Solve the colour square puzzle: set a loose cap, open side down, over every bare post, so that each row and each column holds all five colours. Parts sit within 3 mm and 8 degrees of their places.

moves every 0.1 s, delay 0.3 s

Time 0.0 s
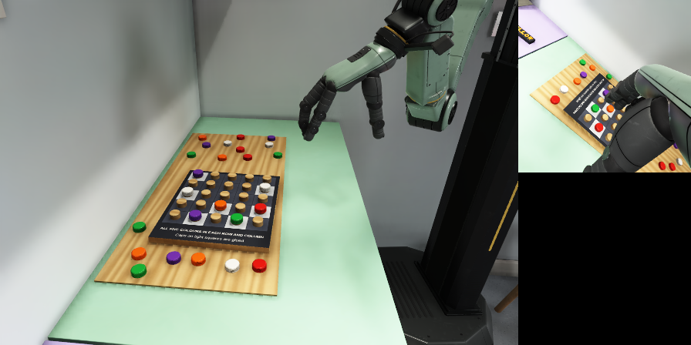C529 R542565405500600500400500496115t519487648i527625649m505626650r484626645e608571457

hold
Rm500498500
Ri497500500m500477498r500488501
Ri495500500m501448482r500451492
Ri493500499m502436455r502430465
Rm502455450r503442438
Rm502481465r503474446
Rm501496487r501495471
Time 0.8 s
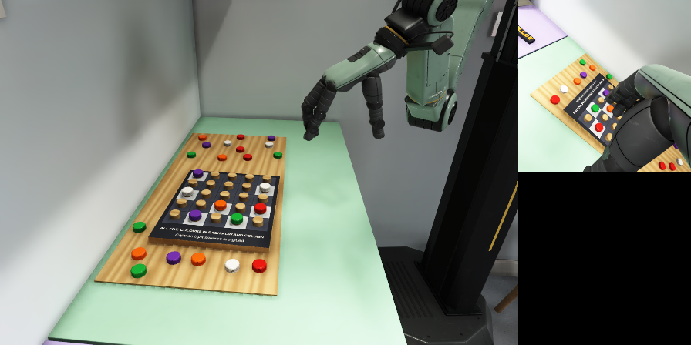C529 R542565405500600500400500496111t519487648i526625649m505610649r484617646e608571457

Rm500499492
Ri500501500
R498500503t500503501i500497500
R496500508t500507501i500493500
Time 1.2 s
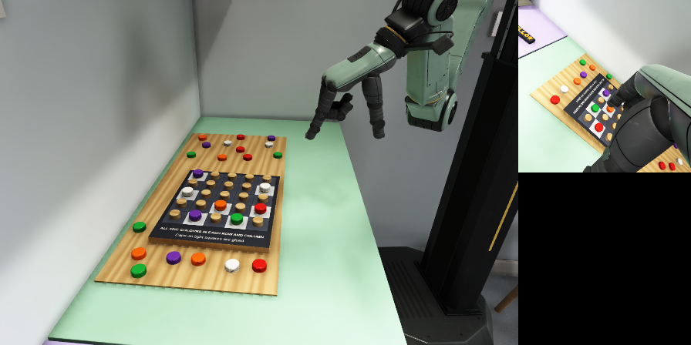C529 R542565405500600500400500496080t520487647i520621650m508553595r486549582e608571457

R490500518t500510501i500491500
R481499527t500511500i500491500
R474499536t500510500i500490500
R471500543500501500500t500510500i500490498
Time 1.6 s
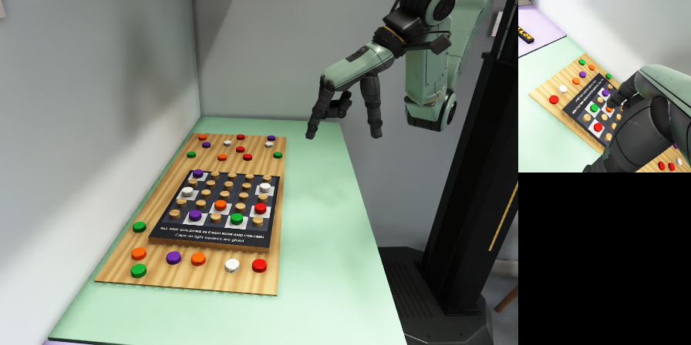C529 R541565406500600500400500496075t520490648i520617650m507552590r487548580e608571458

R472500546t500510500i500489492
R473500548t500510495i501490486
R475500549t501511488i502491484
R477500550t501510484i502492489
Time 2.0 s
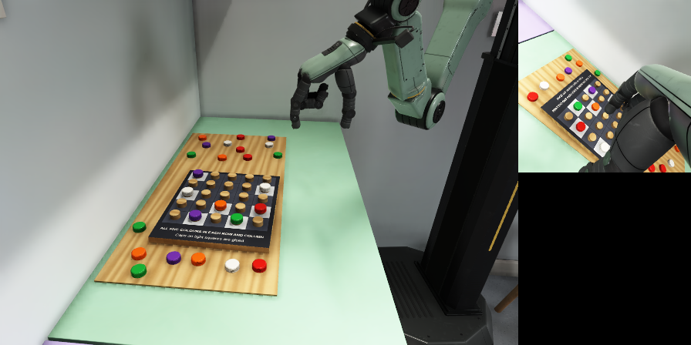C529 R531565422500600500400500496055t520504649i520603650m507552590r487548580e604573465

R480500551t501507486i501496495
R483499552t501506491i500497498
R487499553500501501500t501504496i500497500
R492500554i500497500
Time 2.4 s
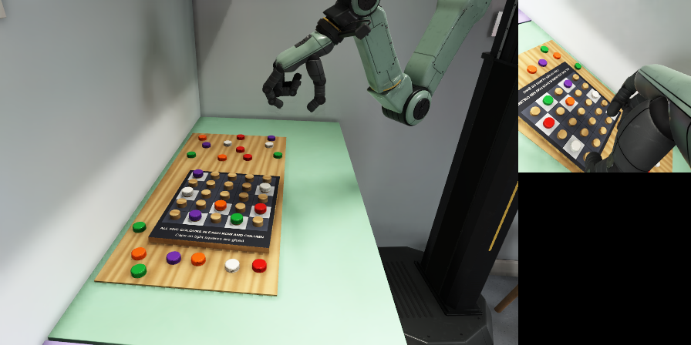C529 R520565444500600499400500497033t521519638i522589632m507552590r487548580e599574476

R498501554501501500500t500502499
R502500554t500502500
R506500554t500501500i500499500
R511501554t500503500i500496499m500500498r500500498
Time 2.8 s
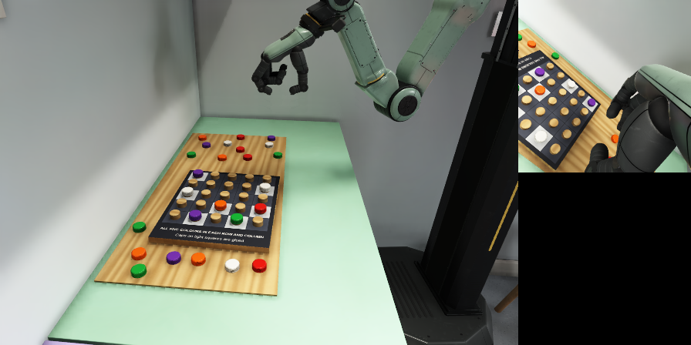C529 R514565464499600499400499497025t522524629i522586631m507552590r487548580e597575486

R516503553t500502500i500500499m501500500r500500499
R518504552501501500500i500501500
R520506551m500500501r500500501
R522508550
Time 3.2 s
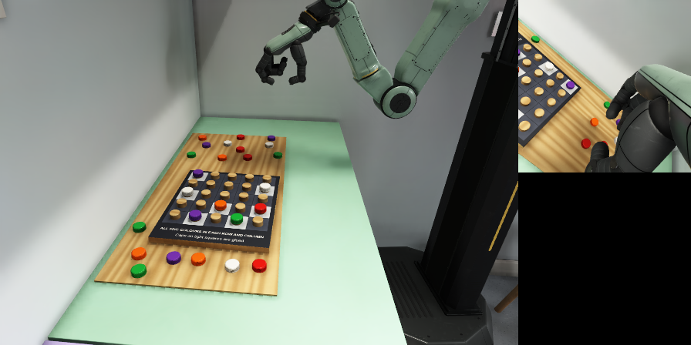C529 R516565489499600499400499498023t522526629i522584631m507552590r487548580e600577497

R522510545500501499500
R520510539
R517510532
R514508525501501500500
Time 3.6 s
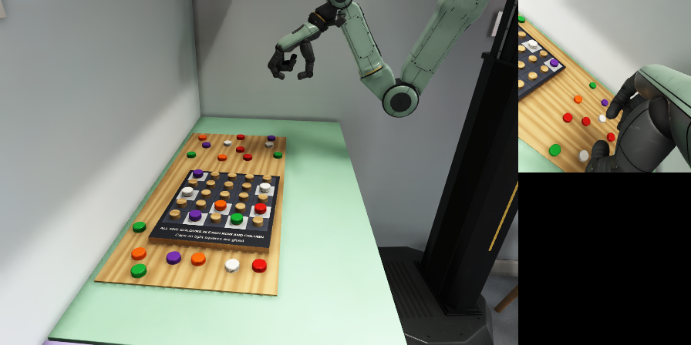C529 R526568515499600500400499498021t522528629i523584630m508552590r487548580e608579506

R510507517
R505505511
R501502506
hold
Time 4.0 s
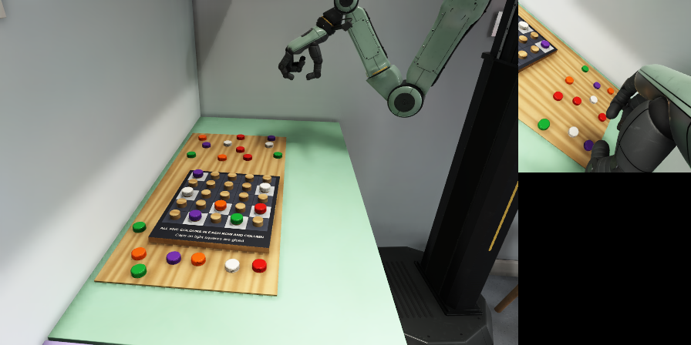C529 R534572530499600499400499499021t522528629i523584630m508552590r487548580e614581509

R500500500
hold
hold
R500502500
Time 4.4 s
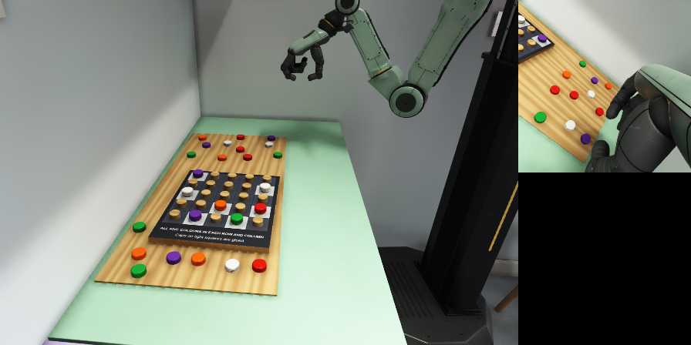C529 R535574533499600499400499500021t522528629i523584630m508552590r487548580e616581510

R500507500e500507500
R500513500e499514501
R500518500e499519501
R500523500e502521499
R500526500e504522498
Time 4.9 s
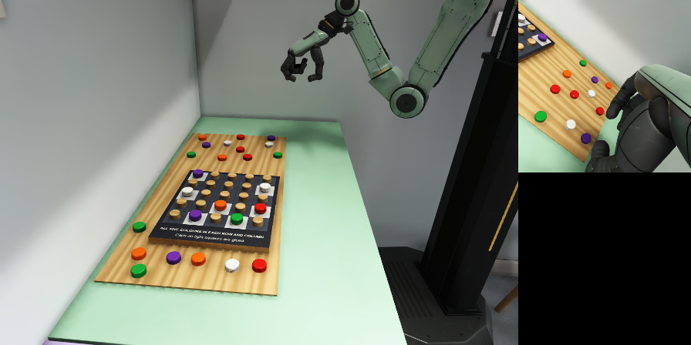C529 R535575533499600500400499500021t522528629i523584630m508552590r487548580e616582510

R500523500e502521499
R500520500e500520500
R500520500e500520500
R500520500e500520500
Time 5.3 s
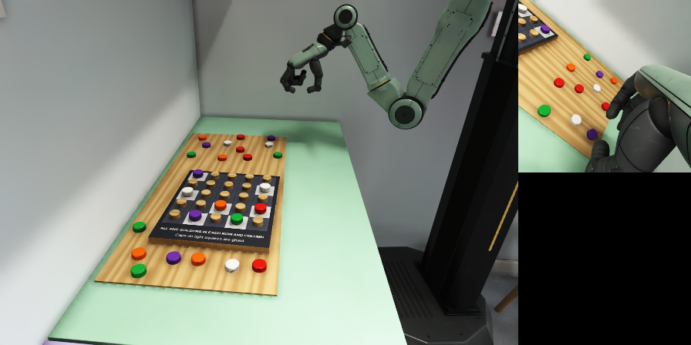C529 R535585533499600500400499500021t522528629i523584630m508552590r487548580e617591509

R500519500e500520500
R500519500e499520500
R500520500e500520500
R500520500e500520500
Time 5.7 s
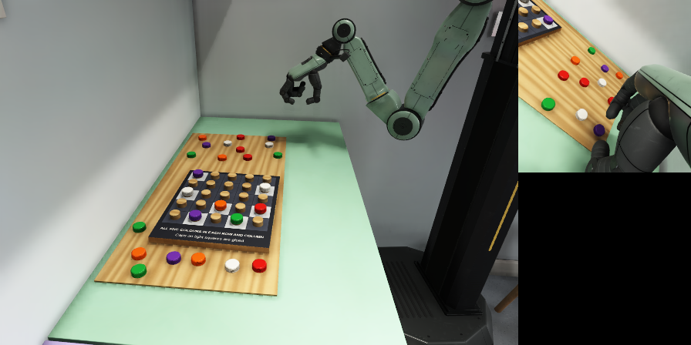C529 R535595533499600500400499500021t522528629i523584630m508552590r487548580e617600509

R500520500e500520500
R500519500e499520500
R500517500e498519501
R500512500e495517503
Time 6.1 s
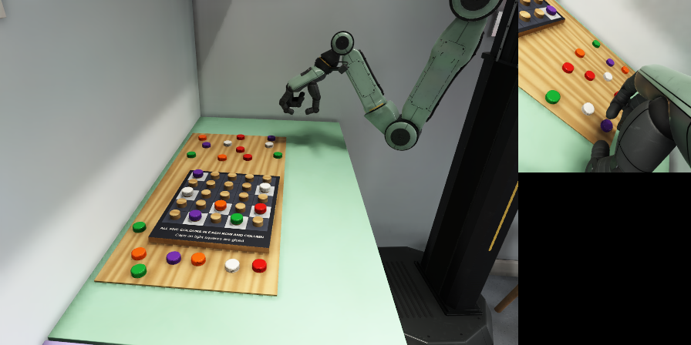C529 R535603533499600500400499500021t522528629i523584630m508552590r487548580e617609509

R500506500e496510502
R500501500
hold
hold
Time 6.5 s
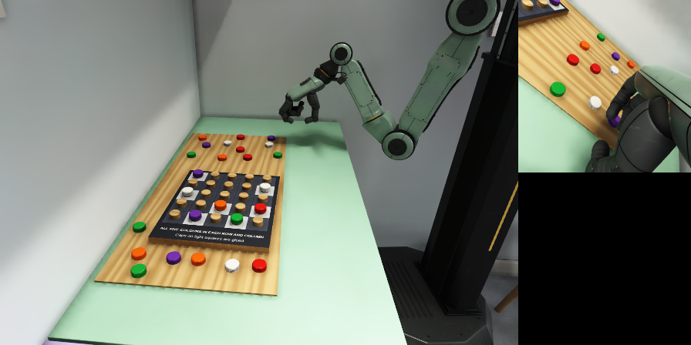C529 R535611533499600500400499500021t522528629i523584630m508552590r487548580e616618510

hold
R497501496
R494501491
R488502484500499500500
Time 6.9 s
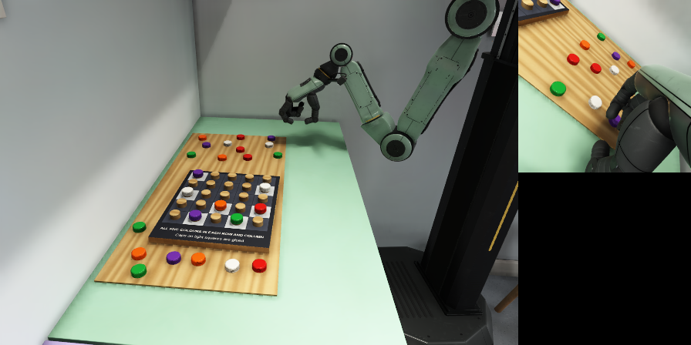C529 R535611533499600500400499500021t522528629i523584630m508552590r487548580e616618510

R482504477
R477509471500499500500
R475514468
R478517471500499500500
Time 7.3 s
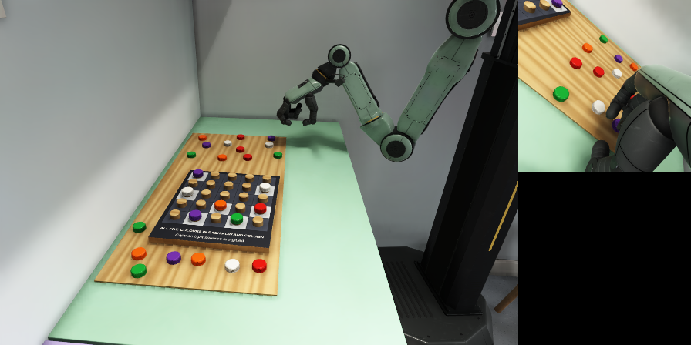C529 R532612529499600500400499499021t522528629i523584630m508552590r487548580e615618509

R483520477500498501500
R488520485
R492517490
R495512493
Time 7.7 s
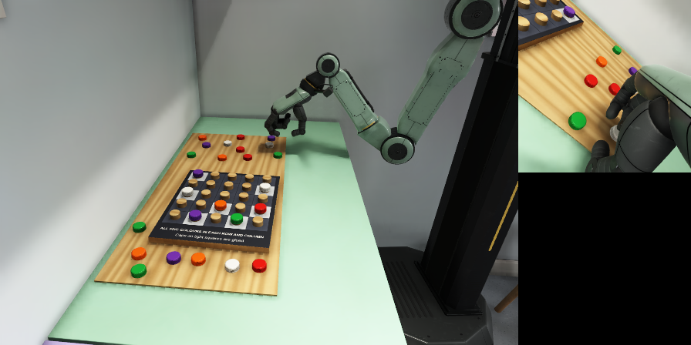C529 R522617516501600500400501498021t522528629i523584630m508552590r487548580e613618504

R498508497
R499504499500499500500
hold
hold
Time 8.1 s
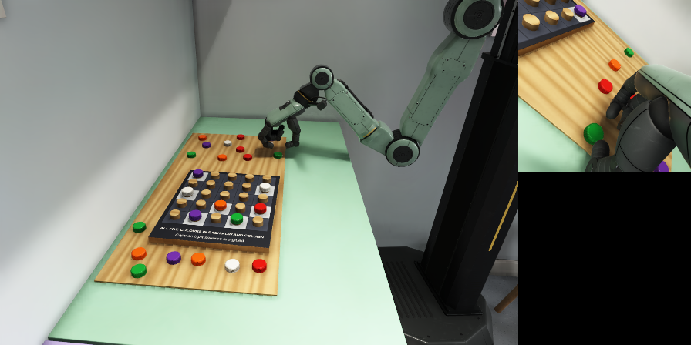C529 R518624511500600500400500496021t522528629i523584630m508552590r487548580e615619502

hold
R500505499
R500510499
R500512500
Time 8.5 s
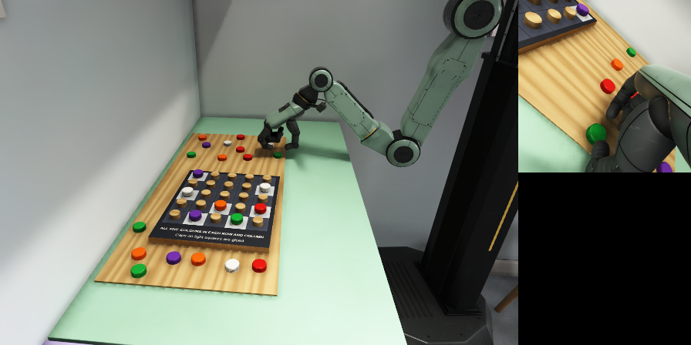C529 R517625511500600500400500496021t522528629i523584630m508552590r487548580e615619502

R500512500t500502500i500498500
R500510500t500505500i500495500
R500506500
R500503500i500495500
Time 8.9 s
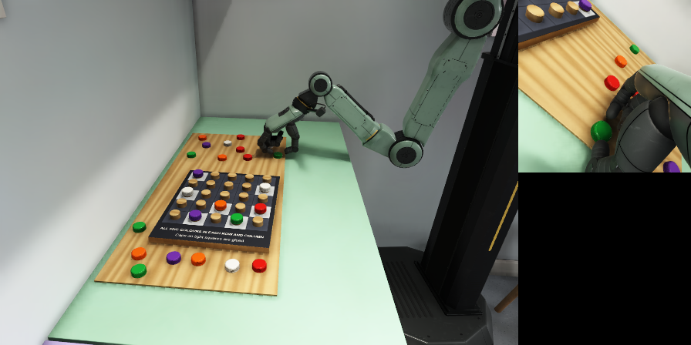C529 R517630510500600500400500496021t522528629i523584630m508552590r487548580e617619501

Ri500495500
Rt500498500i500498500
Rt500499499i500499499m500500499r500500499
R501498500t500501499i500499499m500499496r500500496
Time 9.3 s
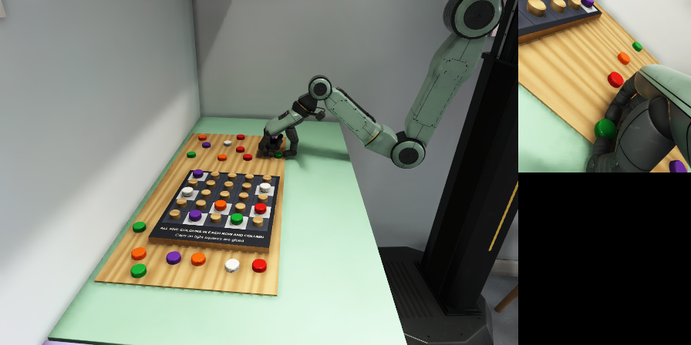C529 R517632510500600500400500496014t522533629i523580630m508552590r487548580e619620501

R500493500t501503499i501497499
R499488500m500500496r500500496
R500486500i500497500m500500496r500500497
R500488500m500500496r500501497
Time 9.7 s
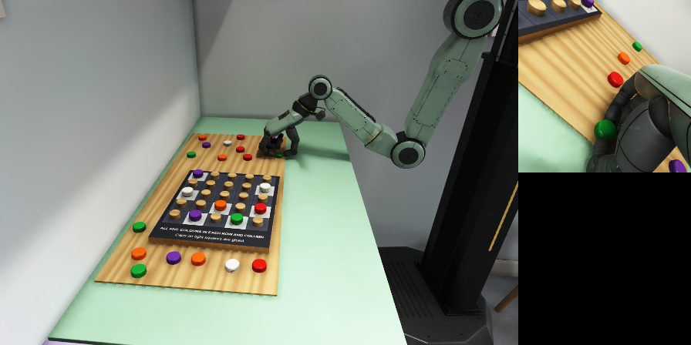C529 R517631510500600500400500496014t522532628i523578630m508552587r487548577e619620501

R500492500t500502499m500500497r500501497
R500495500m500501498r500501498
hold
hold
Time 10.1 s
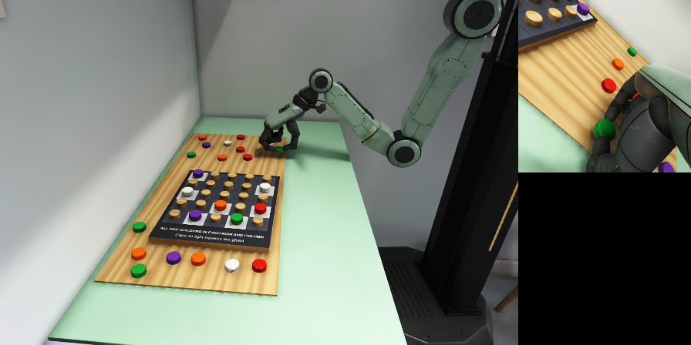C529 R517626510500600500400500496012t523533628i523578631m508552582r487549573e616619502

hold
R499497495500497500500
R497494489500494500500
R495489478500490500500
R493486468500487500500t499501500i501496499m500500499r500501499
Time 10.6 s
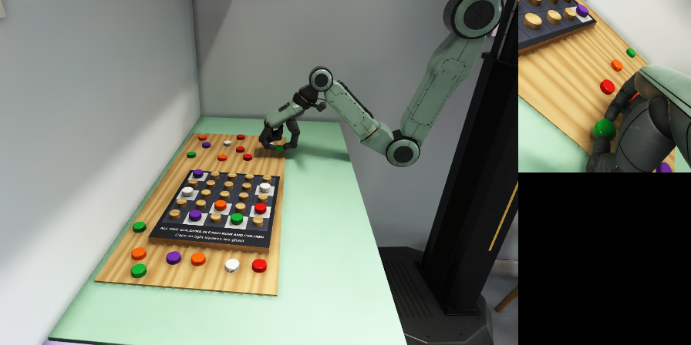C529 R517625510500600500400500496012t523534628i523578631m508553581r487550572e615619502

R490486458499486500500
R489488451499486500500
R489492448500486500500
R489497449500486500500
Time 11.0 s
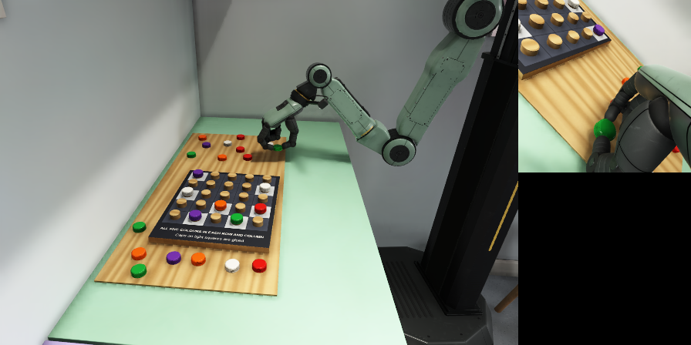C529 R515621501500600500402500481012t523534628i523578631m508553581r487550571e610618501

R490500454499486500500
R491502459498486500500
R493504467499487500500
R494505476499489501500
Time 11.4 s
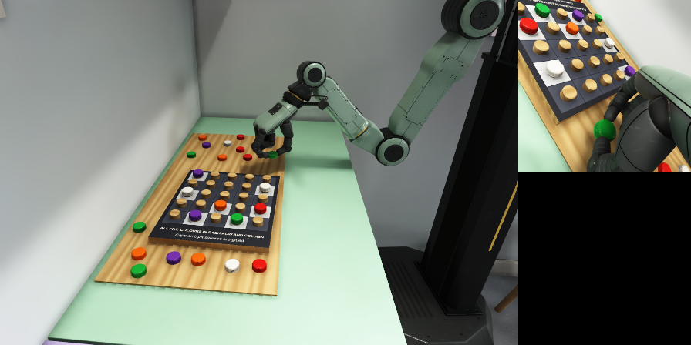C529 R511617481500600501407500463012t522533629i524578631m508553580r487550571e602615496

R497507485499492501500
R499507493499495500500
R499504498
hold
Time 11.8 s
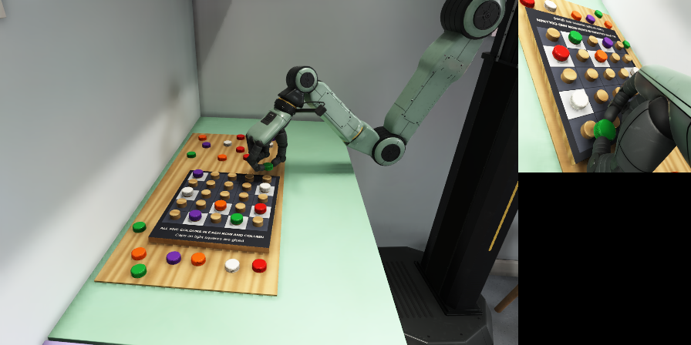C529 R507618464500600500417500445012t522533629i524578631m508553580r487550571e597613492

hold
hold
R501502501
R501504501
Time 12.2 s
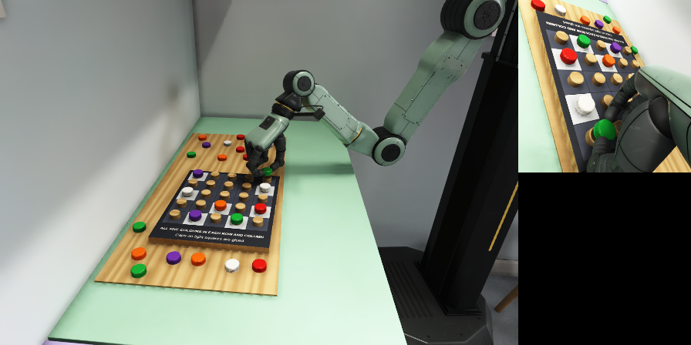C529 R506620461500600500421500439012t522533629i524578631m508553580r487550571e597613492

R500507500
R500510500
R500509500
R501507501
R501506500
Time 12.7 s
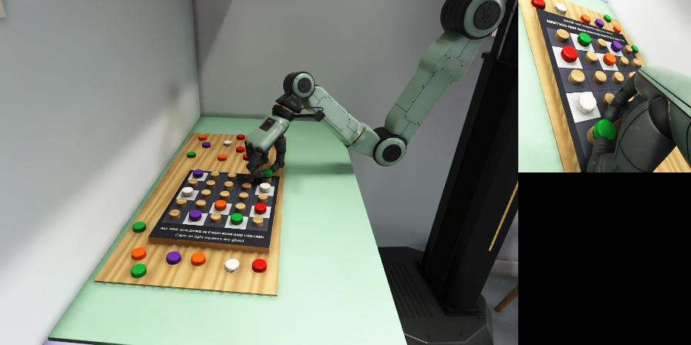C529 R506622461500600499420500439012t522533629i524578631m508553580r487550571e598613492

R500505500
R500503500
hold
hold
